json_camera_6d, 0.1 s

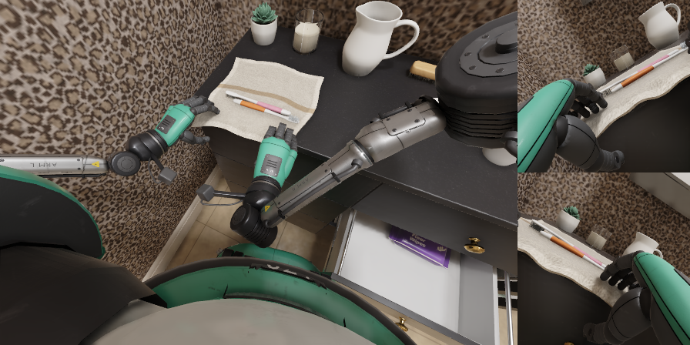R 30 -60 487, 12 -25 96, 27 -92 -28, 65, tips 15 7 125, 21 87 125, 4 88 126, -13 88 121, -27 89 109. L -131 -127 527, 48 -12 87, -35 88 32, 64, tips 15 -7 124, 21 -87 125, 4 -87 125, -12 -87 121, -27 -89 109. Base. Head 14 55. Camera 1250, -4 -45 -89
{"right": {"position": [0.030, -0.060, 0.487], "rotation": [-0.955, -0.292, 0.045, 0.269, -0.923, -0.276], "gripper": 0.065, "thumb": [0.015, 0.007, 0.125], "index": [0.021, 0.087, 0.125], "middle": [0.004, 0.088, 0.126], "ring": [-0.013, 0.088, 0.121], "little": [-0.027, 0.089, 0.109]}, "left": {"position": [-0.131, -0.127, 0.527], "rotation": [0.803, 0.455, -0.383, -0.350, 0.882, 0.315], "gripper": 0.064, "thumb": [0.015, -0.007, 0.124], "index": [0.021, -0.087, 0.125], "middle": [0.004, -0.087, 0.125], "ring": [-0.012, -0.087, 0.121], "little": [-0.027, -0.089, 0.109]}, "base": [0.000, 0.000, 0.000], "head": [0.243, 0.961]}

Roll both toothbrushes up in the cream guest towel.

{"right": {"position": [0.029, -0.059, 0.488], "rotation": [-0.957, -0.285, 0.052, 0.253, -0.910, -0.328], "gripper": 0.063, "thumb": [0.015, 0.008, 0.125], "index": [0.021, 0.086, 0.125], "middle": [0.003, 0.083, 0.124], "ring": [-0.012, 0.086, 0.121], "little": [-0.027, 0.089, 0.109]}, "left": {"position": [-0.134, -0.123, 0.529], "rotation": [0.800, 0.463, -0.381, -0.331, 0.871, 0.364], "gripper": 0.064, "thumb": [0.015, -0.007, 0.124], "index": [0.021, -0.086, 0.125], "middle": [0.004, -0.084, 0.125], "ring": [-0.013, -0.087, 0.122], "little": [-0.027, -0.089, 0.109]}, "base": [0.000, 0.000, 0.000], "head": [0.242, 0.959]}
